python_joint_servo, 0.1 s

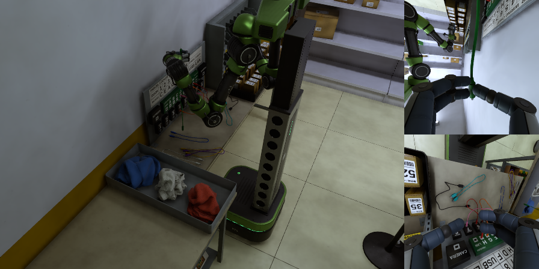R joints 39 -17 142 -1 -108 -137, 300 -321 314, 10 46 -88, -24 87 43, 22, tips 0 -20 129, 12 19 131, -12 19 131. L joints 49 18 140 86 -97 -119, 395 258 660, 17 -97 -17, 99 17 0, 3, tips 0 10 127, 12 -10 131, -12 -9 131. Torso joints 760. Base. Camera -433 1564 1490, 35 -66 -67, -88 -48 1
right.servo_j([0.675, -0.291, 2.486, -0.012, -1.878, -2.399])
right.gripper.move(0.022)
right.move_thumb(0.000, -0.020, 0.129)
right.move_index(0.012, 0.019, 0.131)
right.move_middle(-0.012, 0.019, 0.131)
left.servo_j([0.863, 0.313, 2.437, 1.506, -1.689, -2.075])
left.gripper.move(0.003)
left.move_thumb(0.000, 0.010, 0.127)
left.move_index(0.012, -0.010, 0.131)
left.move_middle(-0.012, -0.009, 0.131)
torso.move(0.760)
base.move(0.000, 0.000, 0.000)

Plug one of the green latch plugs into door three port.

right.gripper.move(0.023)
right.move_middle(-0.012, 0.019, 0.130)
left.gripper.move(0.000)
left.move_thumb(0.000, 0.005, 0.124)
left.move_index(0.012, -0.004, 0.128)
left.move_middle(-0.012, -0.002, 0.127)
